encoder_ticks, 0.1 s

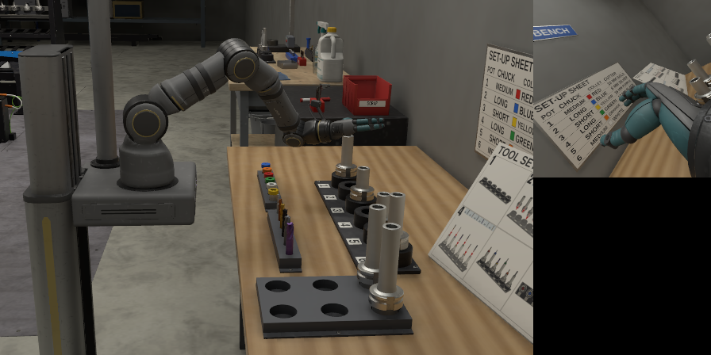R joints -8 52 24 94 40 -84 46, 652 132 235, 98 21 6, 20 -96 18, 67, tips 13 -1 104, 20 79 105, 6 79 105. Torso joints 574. Base. Camera 211 -1543 616, 9 95 -30, 100 -9 2
1962,2642,2317,3113,2502,1087,2570,67,13,-1,104,20,79,105,6,79,105,574,0,0,2048

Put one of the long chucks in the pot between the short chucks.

2041,2571,2289,3218,2457,1125,2639,66,12,0,104,20,79,105,6,79,105,574,0,0,2048
